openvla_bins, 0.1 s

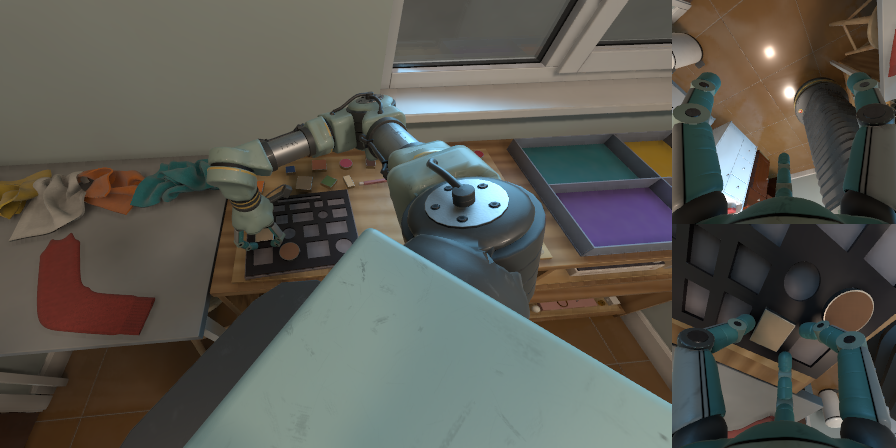R -181 36 656, 0 55 83, 16 82 -54, 51, tips 0 -45 146, 23 15 146, -23 15 146. L -628 339 76, 0 57 82, -13 -82 56, 142, tips 0 82 147, 71 -41 147, -71 -41 147. Base. Head -53 55. Camera 599, 0 -57 -82

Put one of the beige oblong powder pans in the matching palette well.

128 128 128 128 128 128 72 128 128 128 126 126 128 129 126 128 128 128 128 128 128 128 255 128 128 128 128 128 128 128 128 128 128 128 128 128 128
